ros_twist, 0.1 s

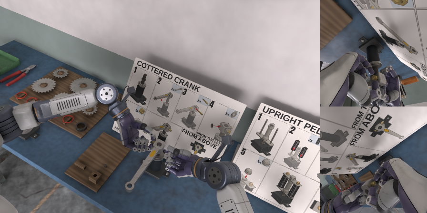R 562 -32 127, -1 100 0, 38 0 -92, 8, tips 17 31 106, 18 64 108, 7 44 74, -10 40 65, -21 39 59. L 561 -4 128, -3 -100 -1, 19 -2 98, 7, tips 18 -31 107, 18 -63 108, 6 -43 74, -10 -40 66, -22 -39 59. Base. Camera 109 -196 775, 66 28 -70, 48 -87 10

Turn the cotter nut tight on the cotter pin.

right_twist: {linear: {x: 0.000, y: 0.000, z: 0.000}, angular: {x: 0.00, y: 0.00, z: 0.00}}
right_gripper: {position: 0.008}
right_thumb: {thumb_x: 0.000, thumb_y: 0.000, thumb_z: 0.000}
right_index: {index_x: 0.000, index_y: 0.000, index_z: 0.000}
right_middle: {middle_x: 0.000, middle_y: 0.000, middle_z: 0.000}
right_ring: {ring_x: 0.000, ring_y: 0.000, ring_z: 0.000}
right_little: {little_x: 0.000, little_y: 0.000, little_z: 0.000}
left_twist: {linear: {x: 0.004, y: -0.005, z: 0.000}, angular: {x: -0.03, y: 0.69, z: 0.01}}
left_gripper: {position: 0.004}
left_thumb: {thumb_x: 0.000, thumb_y: -0.020, thumb_z: -0.010}
left_index: {index_x: 0.000, index_y: 0.020, index_z: -0.010}
left_middle: {middle_x: 0.000, middle_y: 0.000, middle_z: 0.000}
left_ring: {ring_x: 0.000, ring_y: 0.000, ring_z: -0.011}
left_little: {little_x: 0.000, little_y: 0.000, little_z: 0.000}
cmd_vel: {linear: {x: 0.000, y: 0.000}, angular: {z: 0.00}}
